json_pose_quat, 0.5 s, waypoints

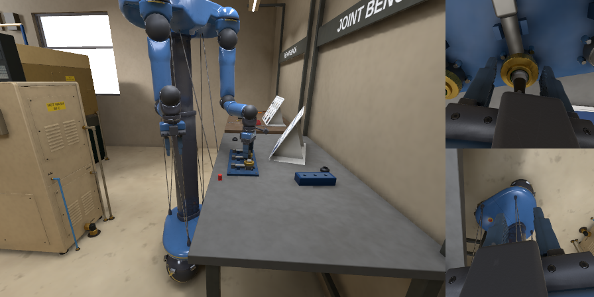R 364 -318 148, 0 0 -100, -34 -94 0, 38. L 386 102 49, 0 0 -100, -40 92 0, 61. Base. Camera 1101 -675 424, -73 61 -31, 64 77 0
{"right": {"position": [0.364, -0.318, 0.148], "rotation": [0.001, 0.985, -0.175, -0.001], "gripper": 0.038}, "left": {"position": [0.386, 0.102, 0.049], "rotation": [0.001, -0.204, 0.979, -0.001], "gripper": 0.061}, "base": [0.000, 0.000, 0.000]}

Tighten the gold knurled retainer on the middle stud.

{"left": {"position": [0.387, 0.102, 0.049], "rotation": [0.001, -0.706, 0.708, 0.000]}}
